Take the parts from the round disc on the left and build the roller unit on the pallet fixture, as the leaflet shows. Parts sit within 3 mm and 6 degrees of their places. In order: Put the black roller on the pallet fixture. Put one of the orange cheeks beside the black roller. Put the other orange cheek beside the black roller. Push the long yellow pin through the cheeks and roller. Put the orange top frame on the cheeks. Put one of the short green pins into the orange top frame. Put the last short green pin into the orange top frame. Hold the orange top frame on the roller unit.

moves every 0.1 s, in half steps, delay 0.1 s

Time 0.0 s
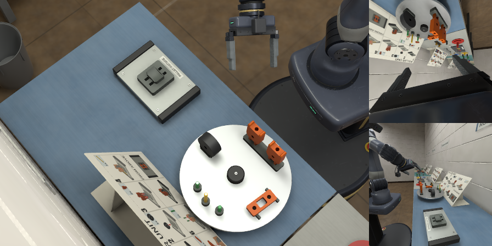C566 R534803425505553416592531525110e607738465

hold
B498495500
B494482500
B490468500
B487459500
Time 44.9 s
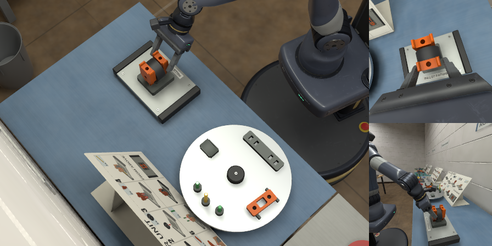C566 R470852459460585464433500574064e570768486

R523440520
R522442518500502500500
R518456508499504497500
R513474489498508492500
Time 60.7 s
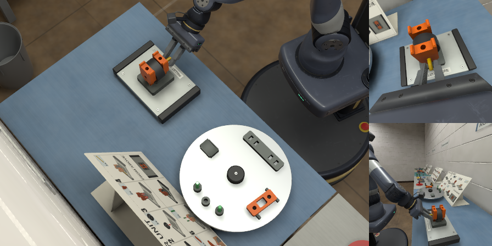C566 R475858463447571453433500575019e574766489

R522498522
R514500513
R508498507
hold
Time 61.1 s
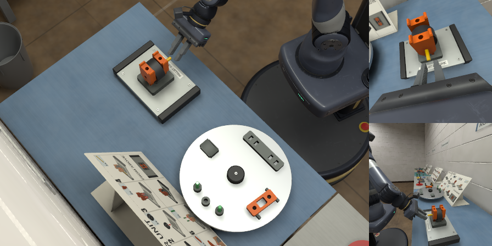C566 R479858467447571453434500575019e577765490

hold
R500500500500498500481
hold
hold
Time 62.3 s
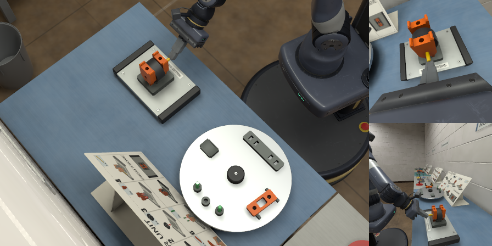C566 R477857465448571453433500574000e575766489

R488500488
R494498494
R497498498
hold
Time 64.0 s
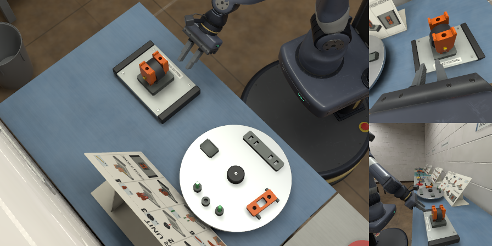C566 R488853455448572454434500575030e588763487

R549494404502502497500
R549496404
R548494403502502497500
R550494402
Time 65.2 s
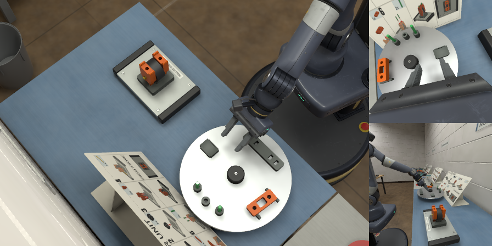C566 R523850388451578462438499578048e590764472

R549496404502500497500
R548494406502502497500
R547496407502502497500
R539498421
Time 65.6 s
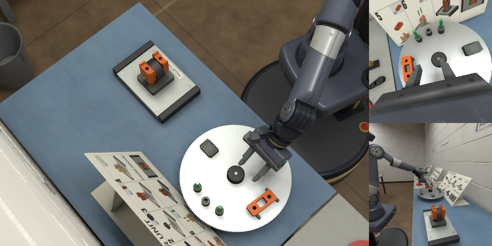C566 R532849369452580463439499579048e589767461

R534504434501500498500
R525514454
R516524472499500497500
R507522488
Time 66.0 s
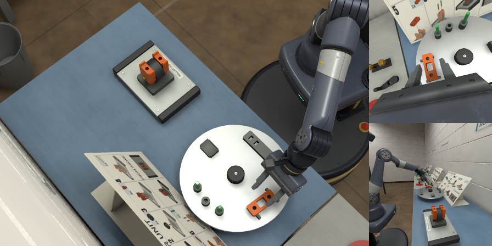C566 R540852353453581465440499580048e589772448

R501516498
R501508503
hold
hold
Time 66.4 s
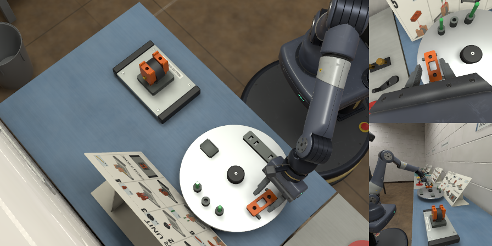C566 R541855352453581465440500580048e589773447

R499498502
hold
hold
hold
R498498503
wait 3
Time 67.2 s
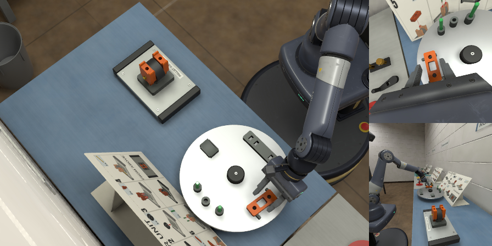C566 R540855352453581465440500580048e588773447

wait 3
R499502502
R497506501
R495512501501502503500
R494518503
R496524502
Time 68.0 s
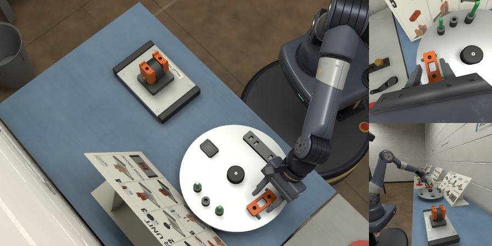C566 R540857352452581465440499580048e588774446

R497524501
R499518502
R501512503
hold
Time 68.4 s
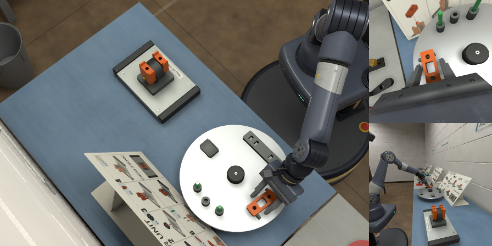C566 R539861352452581465440499580048e587775444

hold
R501498503500500500460
R499498502500500500460
R499498502500500500460
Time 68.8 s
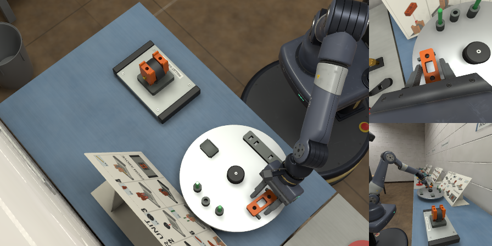C566 R539862352452581465440499580045e587775444

R499500502500500500464
R501500503
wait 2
R499492502
R499484502
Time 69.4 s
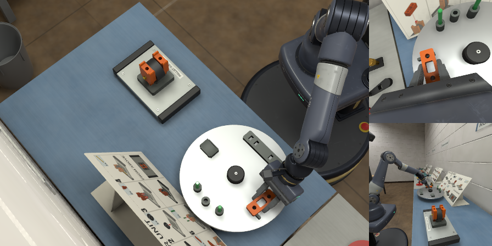C566 R539862352452581466440499580033e587775444

R501474503
R501468503
R502470501
R500478500
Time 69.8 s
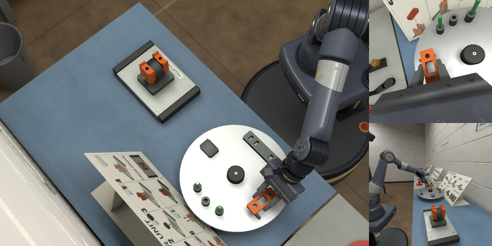C566 R539857352452581466440499580033e588774446

R499488502
hold
hold
hold
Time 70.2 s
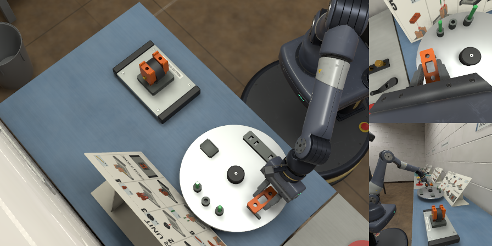C566 R539855352452581466440499580033e588773446

R497486512
R494474526
R484460546
R471454562
R459464571500498500500
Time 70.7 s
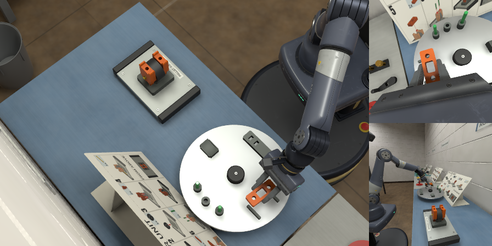C566 R537849359452581465440499580033e589769456

R448476576
R441484581500498500500
R436488585
R431488590500498500500
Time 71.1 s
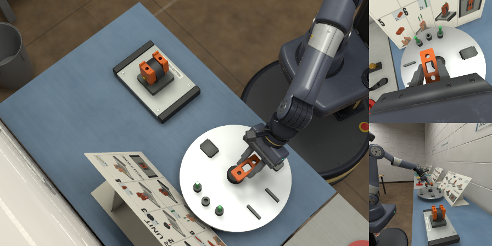C566 R525844376453581464439499579033e589765468

R433488586
R433488586
R432488588500498500500
R432488588
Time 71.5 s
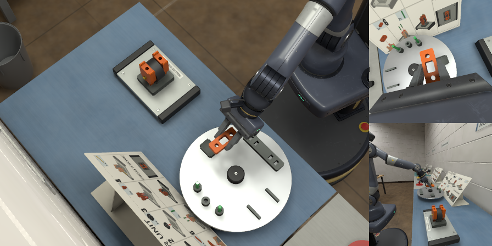C566 R510842395454581464438500578033e589764476

R433490586
R433490586499498502500
R432488585
R433488586502498501500
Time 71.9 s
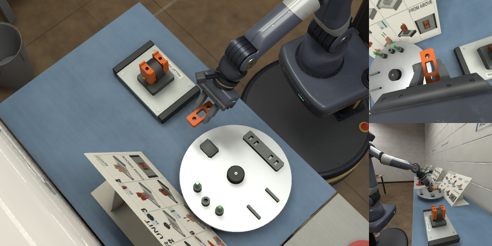C566 R497840411455581462436500577033e588764479

R432490588502498501500
R433488586
R434490584500498500500
R434490584
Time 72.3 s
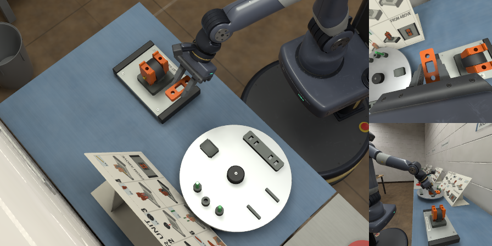C566 R480837432455581461435500576033e581765482

R438492582502498501500
R446494573
R457502558
R471516538500500500500
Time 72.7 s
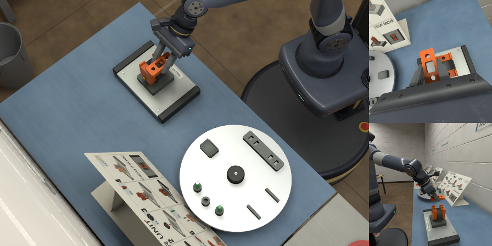C566 R468836447456581461434500575033e574766484

R482524522
R493524512
R500518504
R502510501
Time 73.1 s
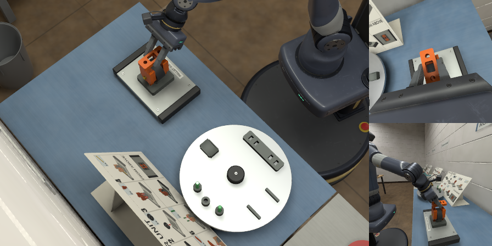C566 R463841453456581461434500575033e569768485

hold
hold
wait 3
R503498499
hold
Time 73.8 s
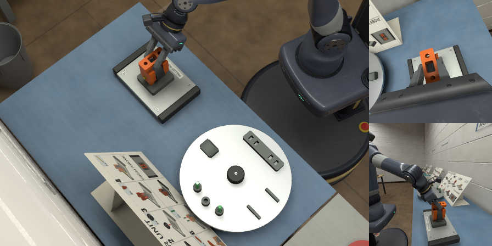C566 R463842453456581461434500575033e569768485

hold
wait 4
R502502501
R502504501
R501506503
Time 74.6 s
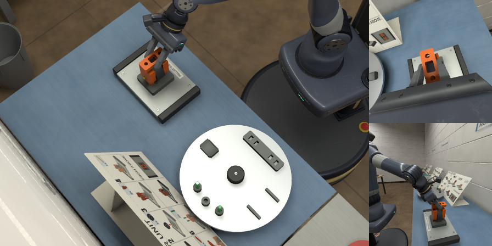C566 R464842453456581461434500575033e569768485

R501508503502500501500
R502508504
R503508502
R502510501
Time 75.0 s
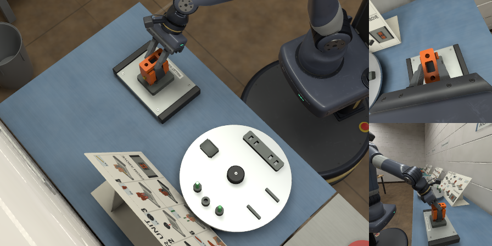C566 R464844453456581461433499575033e569768485

R500512500
R502508501
R502504501
hold
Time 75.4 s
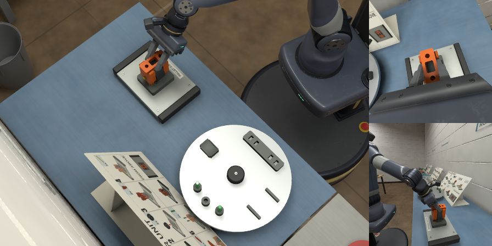C566 R464846453455581462434499575033e568768485

hold
R502500501500500500515
hold
R500500500
hold
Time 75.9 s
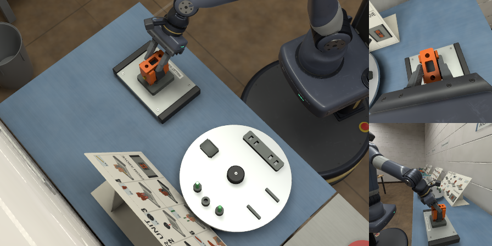C566 R464846453455581462434499575048e568768485

hold
hold
R502486501
R502472501
R500452500
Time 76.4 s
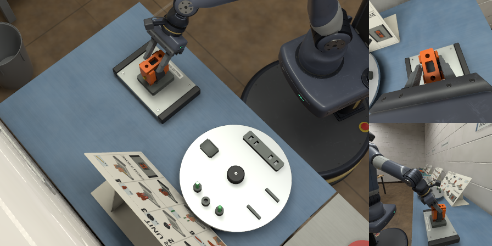C566 R464844453455581462433499575048e569768485

R500440500
R502444497
R503460490
R510480476
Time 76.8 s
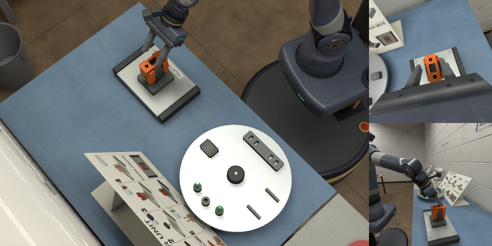C566 R464833453455581462434499575048e572767485

R514496460
R521504440
R528506424
R534508411497500501500
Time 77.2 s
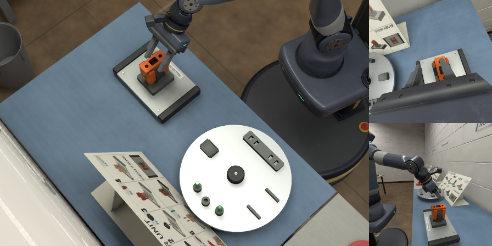C566 R468832442455581462434499575048e574766482

R534508406
R534508402
R534510402499498502476
R535510400
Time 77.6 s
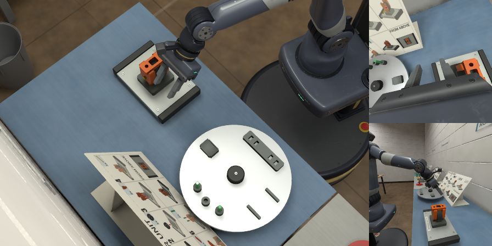C566 R474834424455580461434499575048e576766478

R537510401
R536510403
R534508402497500501500
R534508402
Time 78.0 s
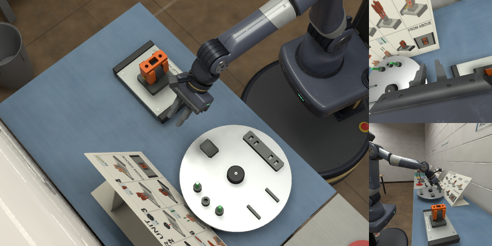C566 R483837399454580461434499575024e575768469

R536510403
R535510405
R533508408497498501500
R529510422
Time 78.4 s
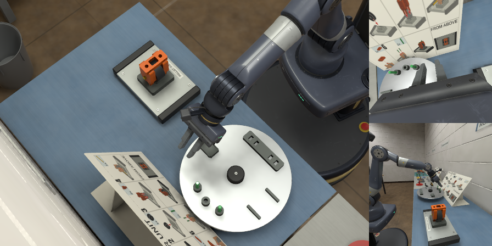C566 R489839379454579460434499575024e573771461

R524514435
R515522458
R510526476
R506522490
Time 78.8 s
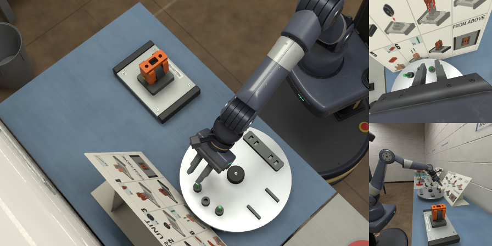C566 R495843364454579460433499574024e572775452

R501518498
hold
R501500503
hold
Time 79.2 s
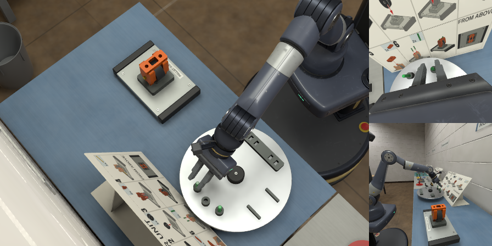C566 R495847363454579459433499574024e571775451

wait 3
R500498504
hold
R500498504
hold
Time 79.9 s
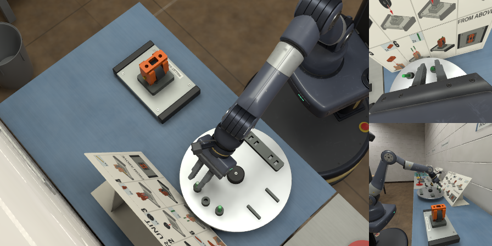C566 R495847363454579459433499574024e571775451

hold
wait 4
R501504503
R501512503
R502522501
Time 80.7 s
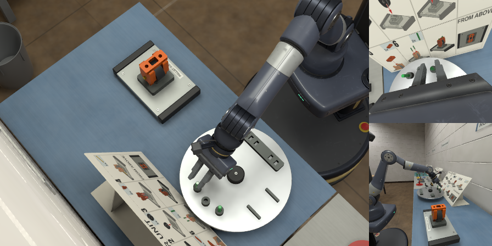C566 R495848363454579459433499574024e571776451

R503526502499500502500
R502522504
R502516504
hold
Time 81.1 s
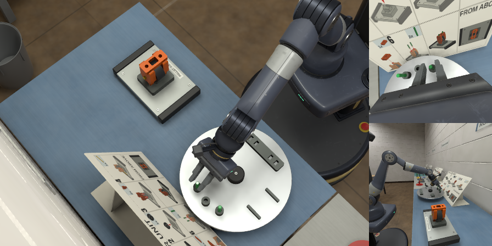C566 R496853363454578459433499574024e571776450

hold
R501498503500500500476
hold
hold
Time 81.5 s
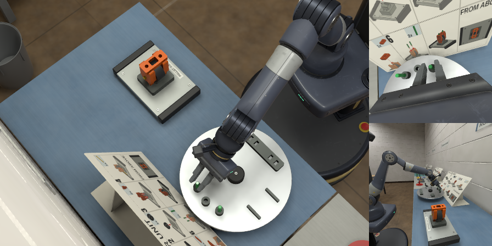C566 R496853363454578459433499574017e570776450

hold
hold
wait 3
R501492503
R501482503
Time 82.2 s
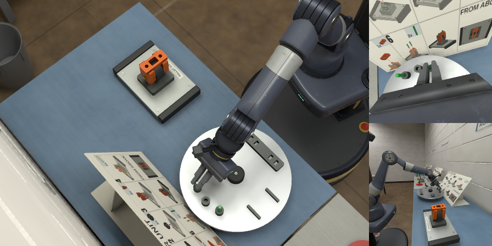C566 R496853363454578459433499574009e571776450

R499468502
R500460500
R501466503
R501476503
